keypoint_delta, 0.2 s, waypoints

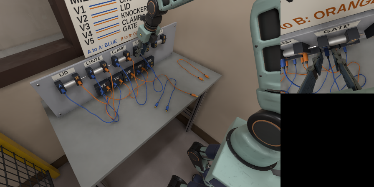R -13 426 729, -28 91 31, 75 0 66, 30. Camera 1420, -3 72 69, 100 4 0

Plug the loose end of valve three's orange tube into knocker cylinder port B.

R511491487501500502502500501
